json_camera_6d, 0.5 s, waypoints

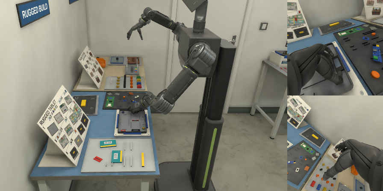R -62 -418 1710, -3 89 45, -100 0 -6, 81, tips 13 -10 103, 18 89 104, 3 89 105, -11 90 102, -24 88 86. L -61 109 1653, -7 54 84, 100 0 8, 35, tips 13 -6 95, 12 -72 95, 5 -36 62, -9 -33 55, -18 -33 50. Base. Camera 875, 3 -89 -46
{"right": {"position": [-0.062, -0.418, 1.710], "rotation": [0.053, 0.456, -0.889, -0.998, -0.002, -0.060], "gripper": 0.081, "thumb": [0.013, -0.010, 0.103], "index": [0.018, 0.089, 0.104], "middle": [0.003, 0.089, 0.105], "ring": [-0.011, 0.090, 0.102], "little": [-0.024, 0.088, 0.086]}, "left": {"position": [-0.061, 0.109, 1.653], "rotation": [-0.047, -0.841, 0.540, 0.997, -0.004, 0.080], "gripper": 0.035, "thumb": [0.013, -0.006, 0.095], "index": [0.012, -0.072, 0.095], "middle": [0.005, -0.036, 0.062], "ring": [-0.009, -0.033, 0.055], "little": [-0.018, -0.033, 0.050]}, "base": [0.000, 0.000, 0.000]}

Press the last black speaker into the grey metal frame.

{"right": {"position": [-0.061, -0.418, 1.710], "rotation": [0.053, 0.455, -0.889, -0.998, -0.002, -0.060], "gripper": 0.081, "thumb": [0.013, -0.010, 0.103], "index": [0.018, 0.089, 0.104], "middle": [0.003, 0.089, 0.105], "ring": [-0.011, 0.090, 0.102], "little": [-0.024, 0.088, 0.086]}, "left": {"position": [-0.061, 0.110, 1.658], "rotation": [-0.046, -0.841, 0.540, 0.997, -0.004, 0.080], "gripper": 0.028, "thumb": [0.013, -0.009, 0.091], "index": [0.013, -0.068, 0.091], "middle": [0.005, -0.036, 0.063], "ring": [-0.009, -0.034, 0.055], "little": [-0.018, -0.033, 0.050]}, "base": [0.000, 0.000, 0.000]}
